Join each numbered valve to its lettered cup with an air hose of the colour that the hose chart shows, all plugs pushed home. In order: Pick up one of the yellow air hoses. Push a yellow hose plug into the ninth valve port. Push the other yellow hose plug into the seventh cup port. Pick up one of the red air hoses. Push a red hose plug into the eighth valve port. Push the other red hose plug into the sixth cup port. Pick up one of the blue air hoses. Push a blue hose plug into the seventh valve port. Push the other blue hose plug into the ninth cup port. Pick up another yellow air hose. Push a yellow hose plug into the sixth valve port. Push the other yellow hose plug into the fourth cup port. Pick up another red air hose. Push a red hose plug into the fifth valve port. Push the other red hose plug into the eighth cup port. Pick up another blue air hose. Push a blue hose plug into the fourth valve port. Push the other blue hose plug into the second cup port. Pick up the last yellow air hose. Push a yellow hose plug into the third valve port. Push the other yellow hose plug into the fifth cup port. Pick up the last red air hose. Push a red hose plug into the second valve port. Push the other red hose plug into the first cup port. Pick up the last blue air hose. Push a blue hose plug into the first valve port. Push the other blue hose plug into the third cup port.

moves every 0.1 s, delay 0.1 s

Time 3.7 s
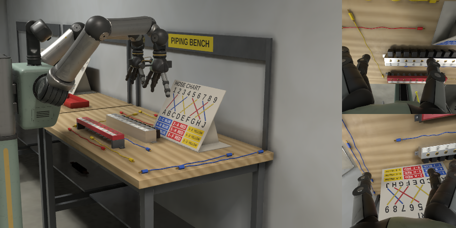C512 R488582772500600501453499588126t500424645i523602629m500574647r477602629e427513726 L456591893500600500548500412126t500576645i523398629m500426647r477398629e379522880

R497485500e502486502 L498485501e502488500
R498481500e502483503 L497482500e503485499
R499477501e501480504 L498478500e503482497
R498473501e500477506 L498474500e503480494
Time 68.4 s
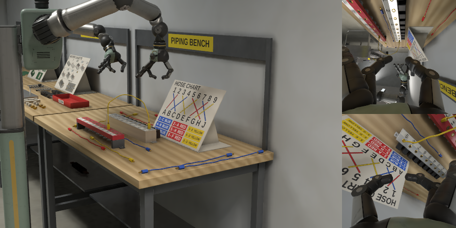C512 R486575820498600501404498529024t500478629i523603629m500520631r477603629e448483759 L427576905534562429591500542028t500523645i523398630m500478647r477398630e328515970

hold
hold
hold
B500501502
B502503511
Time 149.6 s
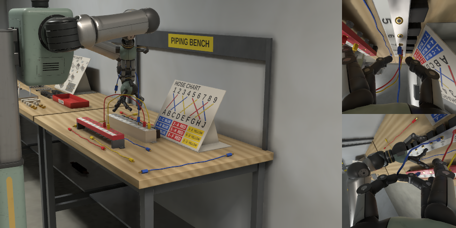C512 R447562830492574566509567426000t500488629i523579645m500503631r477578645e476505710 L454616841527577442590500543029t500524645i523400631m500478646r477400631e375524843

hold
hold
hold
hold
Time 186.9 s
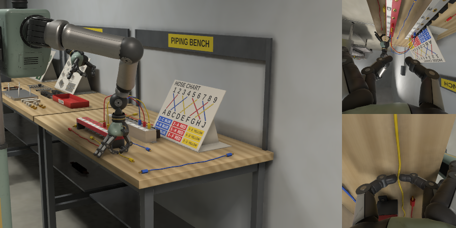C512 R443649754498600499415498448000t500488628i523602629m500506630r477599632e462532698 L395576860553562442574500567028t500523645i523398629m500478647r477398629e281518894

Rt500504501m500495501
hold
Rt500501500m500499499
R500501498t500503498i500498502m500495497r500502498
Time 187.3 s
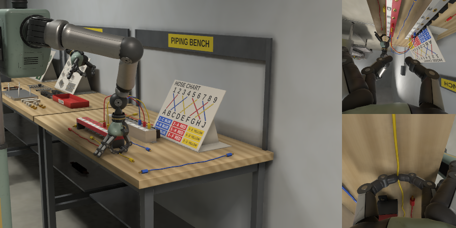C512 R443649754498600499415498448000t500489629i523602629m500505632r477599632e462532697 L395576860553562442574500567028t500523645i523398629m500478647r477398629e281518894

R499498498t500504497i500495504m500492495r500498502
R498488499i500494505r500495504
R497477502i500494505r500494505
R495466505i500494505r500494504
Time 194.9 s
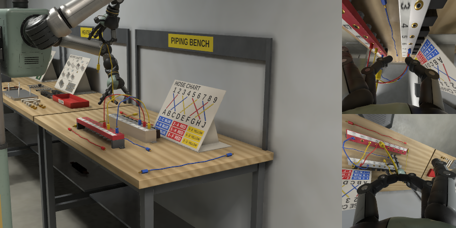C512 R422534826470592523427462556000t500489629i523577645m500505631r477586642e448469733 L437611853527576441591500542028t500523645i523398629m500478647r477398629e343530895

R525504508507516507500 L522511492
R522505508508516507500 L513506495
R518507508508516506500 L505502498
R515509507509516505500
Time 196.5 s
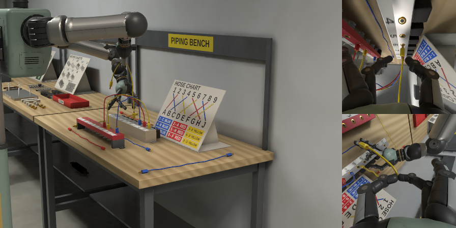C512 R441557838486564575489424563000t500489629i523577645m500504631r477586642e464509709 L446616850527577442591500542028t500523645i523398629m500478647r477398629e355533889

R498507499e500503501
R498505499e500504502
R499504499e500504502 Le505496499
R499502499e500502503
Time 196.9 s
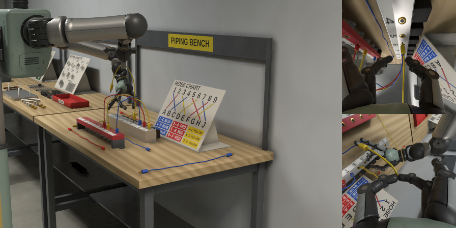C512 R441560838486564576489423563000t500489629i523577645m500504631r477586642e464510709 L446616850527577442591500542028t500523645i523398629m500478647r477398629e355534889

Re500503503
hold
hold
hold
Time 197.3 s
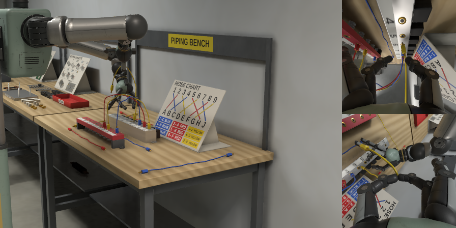C512 R441561838486564576489423563000t500489629i523577645m500504631r477586642e465511709 L446616850527577442591500542028t500523645i523398629m500478647r477398629e355532889

R499499499
hold
hold
hold
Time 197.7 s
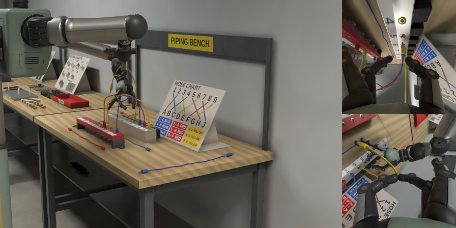C512 R441561838486564576489423563000t500489629i523577645m500504631r477586642e464511709 L446616850527577442591500542028t500523645i523398629m500478647r477398629e355532889

hold
R498499500 L498498500
hold
hold
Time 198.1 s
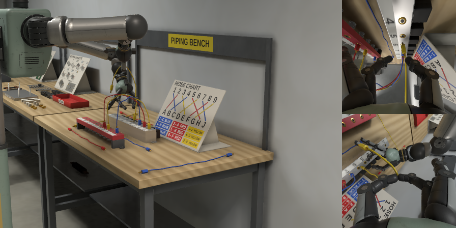C512 R441561838486564576489423563000t500489629i523577645m500504631r477586642e464511709 L446616850527577442591500542028t500523645i523398629m500478647r477398629e355532890

R499499499
hold
hold
hold
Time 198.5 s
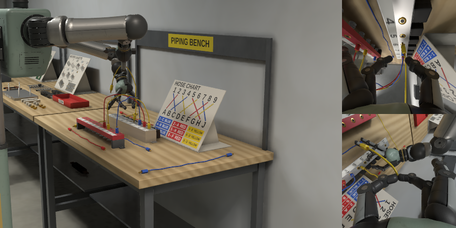C512 R440561838486564576489423563000t500489629i523577645m500504631r477586642e465511709 L446616850527577442591500542028t500523645i523398629m500478647r477398629e355532890

hold
hold
hold
hold
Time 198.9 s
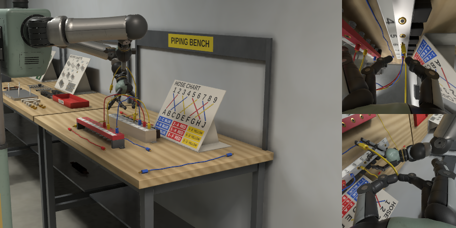C512 R441561838486564576489423563000t500489629i523577645m500504631r477586642e464511709 L446616850527577442591500542028t500523645i523398629m500478647r477398629e355532890

hold
hold
hold
hold
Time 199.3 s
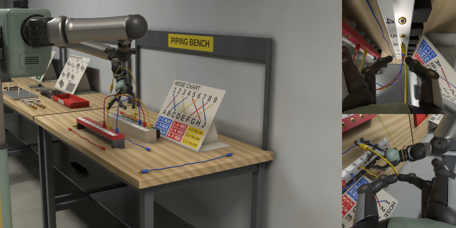C512 R441561838486564576489423563000t500489629i523577645m500504631r477586642e464511709 L446616850527577442591500542028t500523645i523398629m500478647r477398629e355532890

hold
hold
L500501498499497502500
L502504497499494504500
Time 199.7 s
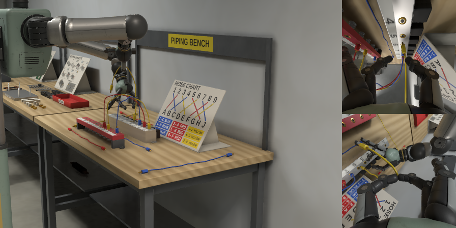C512 R441561838486564576489423563000t500489629i523577645m500504631r477586642e464511709 L446616850527577442590500543028t500523645i523398629m500478647r477398629e355532890

L504507496499490505500
L505508494498487506500
L505509494498486508500
L506509494498487508500
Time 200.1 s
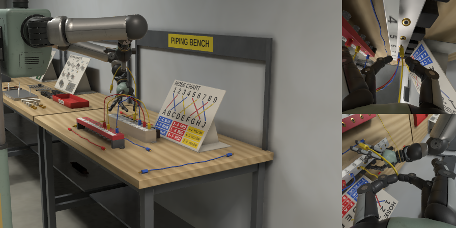C512 R441561838486564576489423563000t500489629i523577645m500504631r477586642e464511709 L448619849530578445582509557028t500523645i523398629m500478647r477398629e355535889

L506509494498489506500
L505508493499491504500
L505507491500495502500
L505506491t500498500m500502500
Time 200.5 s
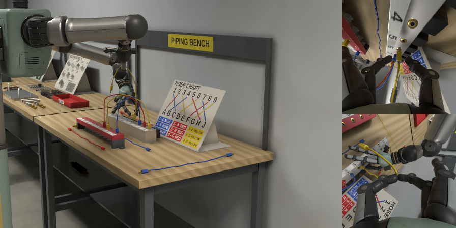C512 R441561838486564576489423563000t500489629i523577645m500504631r477586642e464511709 L451623846531579447571517568028t500523645i523398629m500478647r477398629e357539886

L504505493500500500500t500495500m500505500
L503504494m500505500
Lt500495500m500505500
Lt500495500m500505500
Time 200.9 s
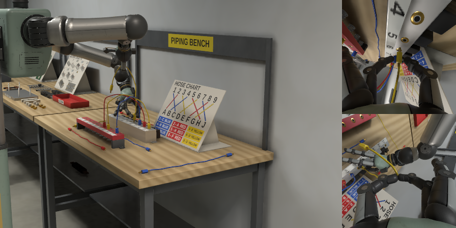C512 R441561838486564576489423563000t500489629i523577645m500504631r477586642e464511709 L453626843531579447571518568020t500519645i523398629m500482647r477398629e360541884

L499499500t500498500m500503500
Lt500494498i500502501m500509497r500501501
Lt500499500i500500499m500501500r500500499
Li500499499m500501500
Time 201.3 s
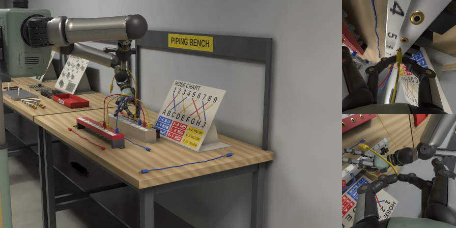C512 R440561838486564576489423563000t500489629i523577645m500504631r477586642e464511709 L454626843531579447571518568011t500515644i523399630m500487646r477398630e360541884

Lt500490496i500501501m500515493r500501501
Lt500480491i500503503m500530484r500502502
Lt500475486i500506505m500536477r500505504
L499498499i500506505r500507505
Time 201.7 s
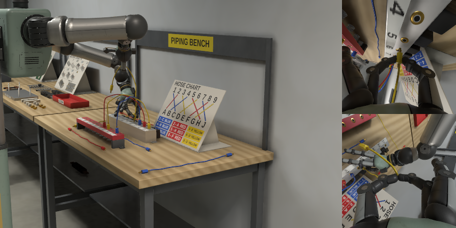C512 R441561838486564576489423563000t500489629i523577645m500504631r477586642e464511709 L454626843531579447571518568007t500514644i523401632m500489645r477402633e360541884

R499498499 L499496499t500476487i500506505r500507505
R500498498 L499494499500501499500i500507505r500507505
R500497497 L499494498501505497500i500507504r500507504
R500497497 L499496496501509495500i500507504r500506504
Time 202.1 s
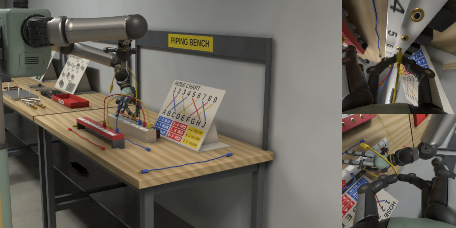C512 R441560838486564576489423563000t500489629i523577645m500504631r477586642e464511709 L454624843531579447572517567007t500513644i523408637m500489645r477410639e360540884

R501497497 L500497495502511494500i500507504r500504503
R501497497 L500498495502512493500i500507504r500504502
R501496496 L500499495502513493500i500507504r500501500
R501497496 L500499494502512493500i500507503r500499499
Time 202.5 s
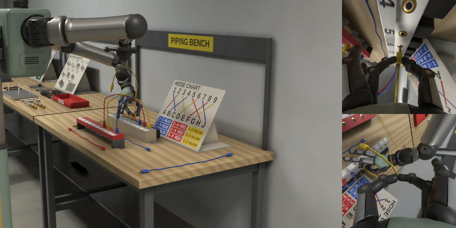C512 R441559837486564576489423563000t500489629i523577645m500504631r477586642e464510708 L454624841529577444584508554007t500513644i523416642m500489645r477416643e362539884

R500497497 L500498495502510494500r500502501
R499498498 L499499497501507496500
L499499498500504498500
R499499500 L499499499
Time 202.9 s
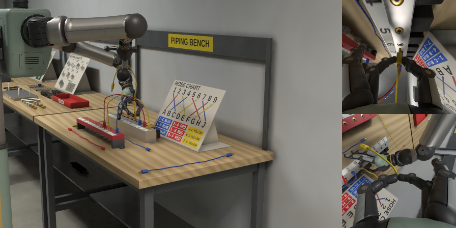C512 R442559836486564576489423563000t500489629i523577645m500504631r477586642e464510707 L454624840527577442590500543007t500513644i523422645m500489645r477418644e364538883

hold
hold
hold
hold
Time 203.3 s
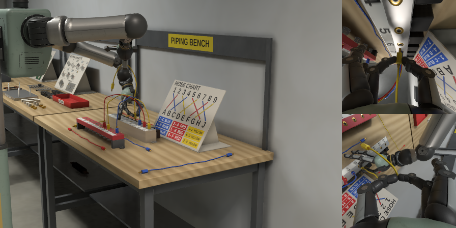C512 R442559836486564576489423563000t500489629i523577645m500504631r477586642e464510707 L454624840527576441591500542007t500513644i523422645m500489645r477418644e364537883

hold
hold
hold
hold
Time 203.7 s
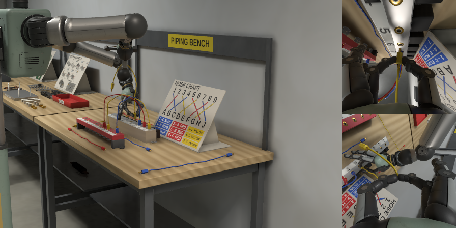C512 R442558836486564576489423563000t500489629i523577645m500504631r477586642e464510707 L454624840527576441591500542007t500513644i523422645m500489645r477418644e364537883

hold
hold
hold
hold
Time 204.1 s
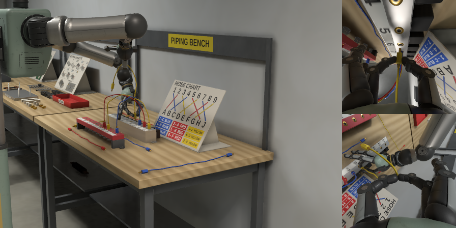C512 R442558836486564576489423563000t500489629i523577645m500504631r477586642e464510707 L454624840527576441591500542007t500513644i523422645m500489645r477418644e364538883

hold
hold
R499501499 L500502499501500502500
R499503499 L500505499501500503500
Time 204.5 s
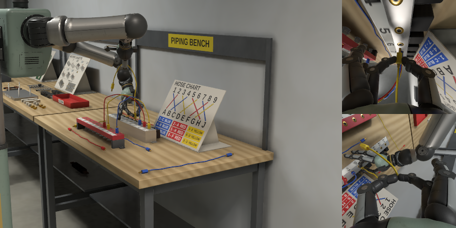C512 R442559836486564576489423563000t500489629i523577645m500504631r477586642e464510707 L454624840527577442591501542007t500513644i523422645m500489645r477418644e364538883

R499505499 L500506499500500502500
R499505499 L499507500
R499506500 L499508499
R499506500 L498507500
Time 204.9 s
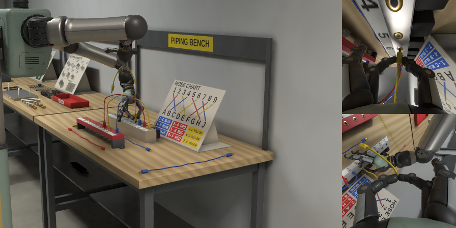C512 R442561836486564576489423563000t500489629i523577645m500504631r477586642e464511707 L455627840525577442591503542006t500513644i523422645m500489645r477418644e367538880

R499506499 L497509500
R499506499 L497512500
R499505500 L497513500
R500504500 L496515501
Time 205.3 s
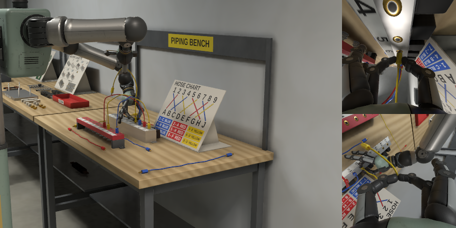C512 R442564836486564576489423563000t500489629i523577645m500504631r477586642e464513707 L455629840525577441591502542006t500513643i523422645m500489645r477418644e367540879

L495515501
hold
L497508500
L497505500t500479490i500500501m500533481r500501500
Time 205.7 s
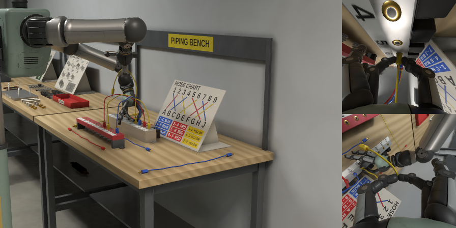C512 R442565835486564576489423563000t500489629i523577645m500504631r477586642e464514707 L455630840525577441591502542006t500513643i523422645m500489645r477418644e368540879

L498502499t500483492m500528485
R499499500 L498501499t500486494m500524489r500501500
L498501499t500488495m500520491r500503501
Lt500490496m500518492
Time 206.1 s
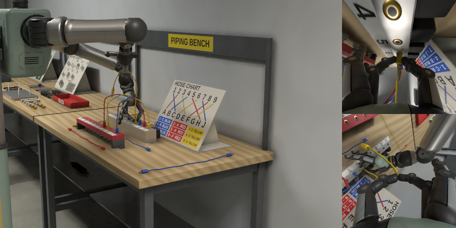C512 R442565836486564576489423563000t500489629i523577645m500504631r477586642e464514707 L455630840525577442591503542007t500513644i523422645m500489646r477420644e368540879

Lt500491497m500515494
Lt500493497m500512495
Lt500494498m500510496
Lt500495498m500509497
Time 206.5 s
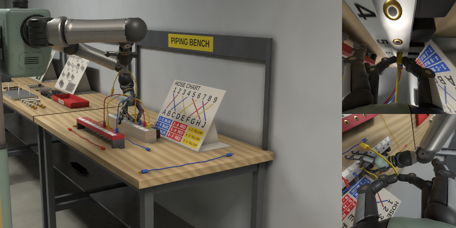C512 R442565836486564576489423563000t500489629i523577645m500504631r477586642e464514707 L455630840525577442591503542008t500514644i523422646m500488646r477422645e367540879

Lm500508497
Li500500499
Li500499499r500499500
hold
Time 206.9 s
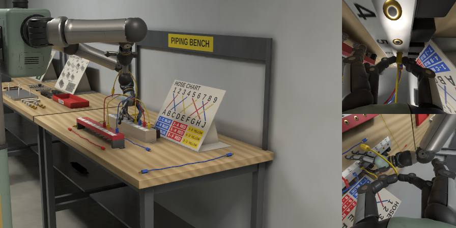C512 R442565836486564576489423563000t500489629i523577645m500504631r477586642e464514707 L455630840525577442591503542009t500514644i523423645m500488646r477422645e367540879

hold
Lt500494498m500510496r500501500
hold
Lt500497499m500504498
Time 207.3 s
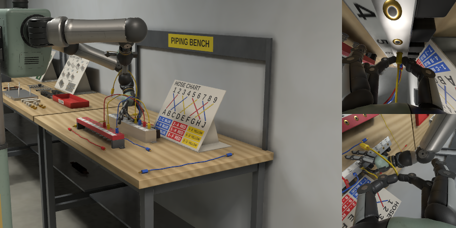C512 R442565836486564576489423563000t500489629i523577645m500504631r477586642e464514707 L455630840525577442591503542008t500514644i523422645m500488646r477422645e367540879

Lt500501500m500500501r500499500
Lm500499500
Lt500501500
Lt500501500m500499500
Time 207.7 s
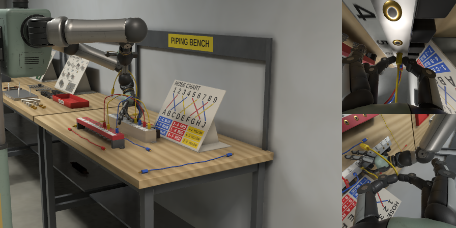C512 R442565836486564576489423563000t500489629i523577645m500504631r477586642e464514707 L455630840525577442591503542011t500515644i523422645m500487646r477421645e367540879

Lt500502500m500498500
Lt500506500i500497499m500494500r500497498
Lt500509500i500488493m500493500r500487493
L499499500t500506500i500484491r500484490
